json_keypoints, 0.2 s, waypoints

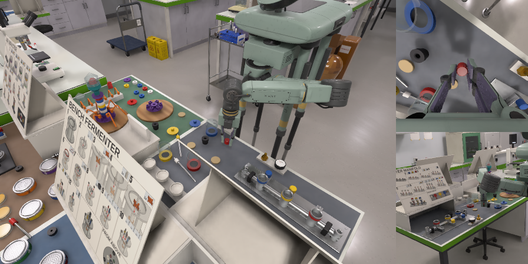R 526 72 66, 1 -1 -100, -50 86 -1, 21. Base. Camera 1098 486 729, -52 -54 -66, -71 70 -2
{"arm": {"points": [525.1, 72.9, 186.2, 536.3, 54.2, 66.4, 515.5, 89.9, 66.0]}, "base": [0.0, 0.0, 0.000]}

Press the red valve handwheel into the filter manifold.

{"arm": {"points": [528.3, 127.5, 197.2, 536.3, 114.0, 77.2, 519.8, 141.1, 77.2]}}
